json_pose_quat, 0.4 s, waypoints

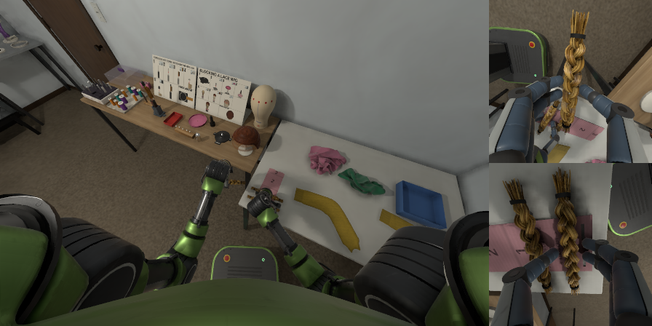R 398 -87 783, 9 -4 -99, -90 42 -10, 35, tips 0 -26 145, 12 26 147, -12 25 147. L 471 111 886, 0 0 -100, 100 -1 0, 23, tips 0 21 145, 12 -19 146, -12 -19 146. Base. Camera 102 3 1644, 54 2 -84, 4 -100 0
{"right": {"position": [0.398, -0.087, 0.783], "rotation": [0.028, -0.537, 0.842, -0.044], "gripper": 0.035, "thumb": [0.000, -0.026, 0.145], "index": [0.012, 0.026, 0.147], "middle": [-0.012, 0.025, 0.147]}, "left": {"position": [0.471, 0.111, 0.886], "rotation": [0.001, -0.711, -0.704, 0.002], "gripper": 0.023, "thumb": [0.000, 0.021, 0.145], "index": [0.012, -0.019, 0.146], "middle": [-0.012, -0.019, 0.146]}, "base": [0.000, 0.000, 0.000]}

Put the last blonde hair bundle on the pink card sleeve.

{"right": {"position": [0.393, -0.086, 0.795], "rotation": [0.139, -0.523, 0.814, -0.212], "thumb": [0.000, -0.026, 0.146], "index": [0.012, 0.025, 0.147], "middle": [-0.012, 0.026, 0.147]}, "left": {"rotation": [0.002, -0.707, -0.707, 0.004], "gripper": 0.008, "thumb": [0.000, 0.011, 0.142], "index": [0.012, -0.009, 0.143], "middle": [-0.012, -0.009, 0.143]}}
